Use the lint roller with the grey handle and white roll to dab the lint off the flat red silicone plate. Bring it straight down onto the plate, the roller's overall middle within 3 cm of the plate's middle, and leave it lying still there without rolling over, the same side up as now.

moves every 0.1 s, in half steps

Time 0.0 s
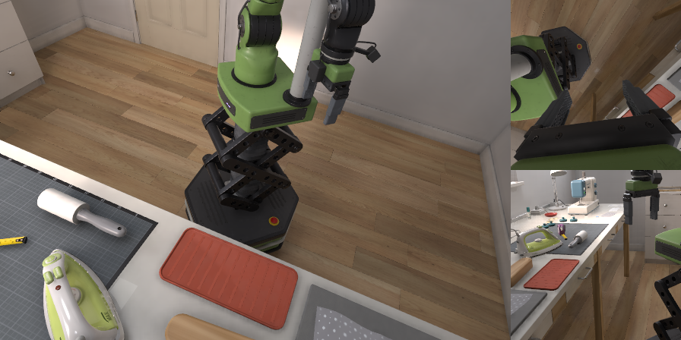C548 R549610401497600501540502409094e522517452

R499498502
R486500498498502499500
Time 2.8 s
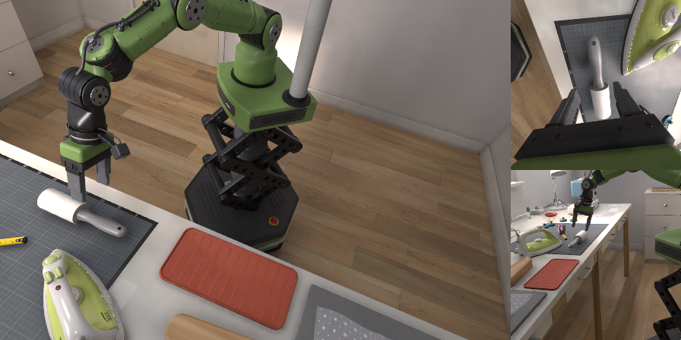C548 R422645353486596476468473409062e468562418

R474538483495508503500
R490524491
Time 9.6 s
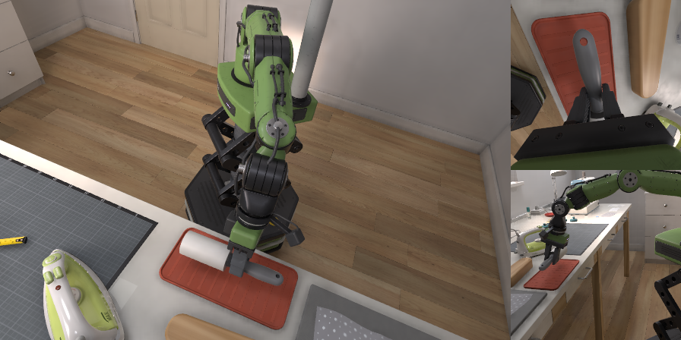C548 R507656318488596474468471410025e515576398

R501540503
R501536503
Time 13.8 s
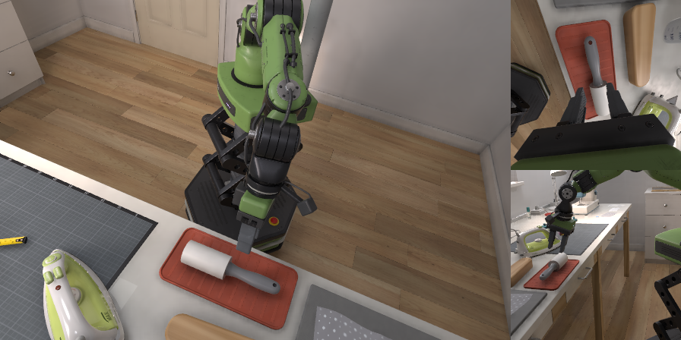C548 R510641326488596473467471410039e517559404

hold
hold
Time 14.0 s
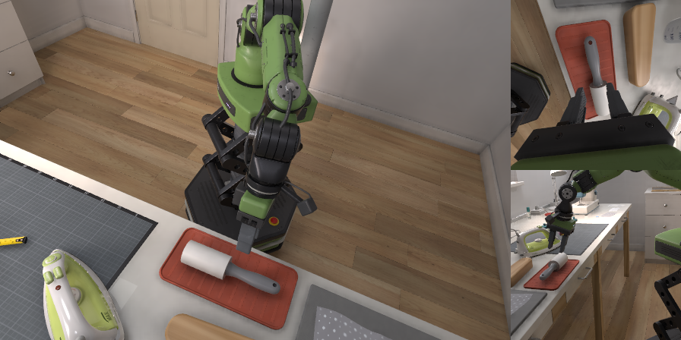C548 R510641326488596473467471410039e517559404

hold
hold
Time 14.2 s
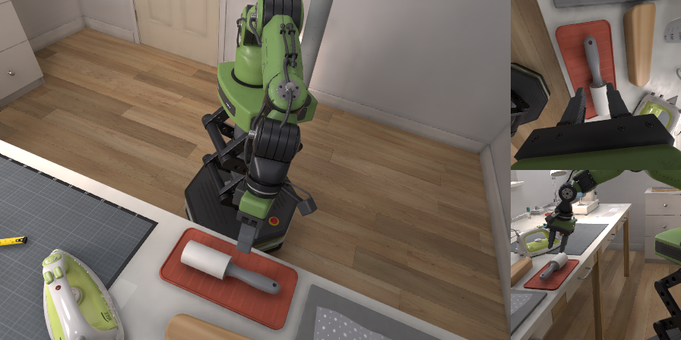C548 R510641326488596473467471410039e517559404

hold
hold
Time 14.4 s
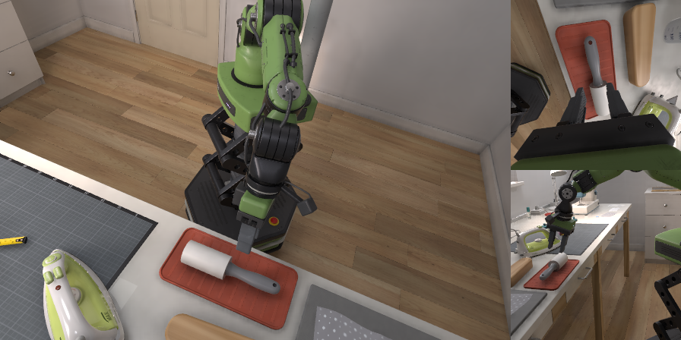C548 R510641326488596473467471410039e517559404

done
